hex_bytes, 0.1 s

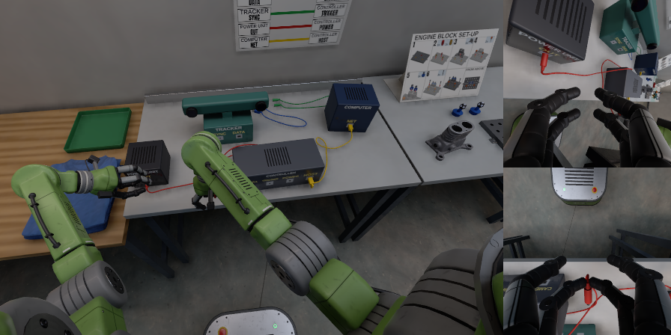R -114 690 360, -1 100 3, -99 0 -15, 59, tips 18 -38 147, 18 38 147, -18 9 143, -18 -8 143. L -341 655 403, 58 69 43, 67 -71 23, 20, tips 18 18 146, 18 -18 147, -18 -18 146, -18 18 147. Base. Head -6 55. Camera 1670, 0 82 57, 100 0 0

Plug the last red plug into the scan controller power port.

800800800800800800864800800800800800800800800800800800800800800800800800800D7D800800800800800800800800800800800800800800800800800
